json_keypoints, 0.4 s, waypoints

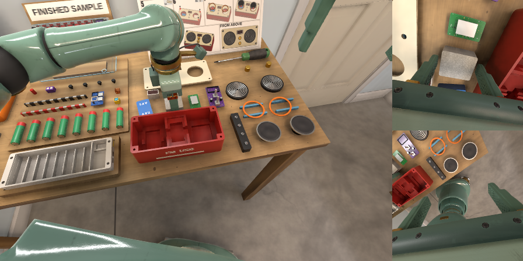R 452 -158 288, 0 0 -100, 0 -100 0, 110. L 525 139 31, 0 -1 -100, -93 -36 1, 72. Base. Camera 183 12 446, 52 9 -85, 17 -99 0
{"right": {"points": [452.6, -158.5, 408.3, 452.5, -93.5, 288.3, 452.5, -223.5, 288.3]}, "left": {"points": [525.3, 140.0, 150.9, 482.3, 122.1, 31.1, 568.0, 155.5, 30.6]}, "base": [0.0, 0.0, 0.000]}

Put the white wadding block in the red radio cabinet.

{"right": {"points": [452.6, -158.4, 408.2, 452.4, -93.5, 288.2, 452.5, -223.5, 288.3]}, "left": {"points": [525.2, 139.8, 150.6, 504.4, 130.6, 30.7, 546.2, 146.9, 30.6]}}
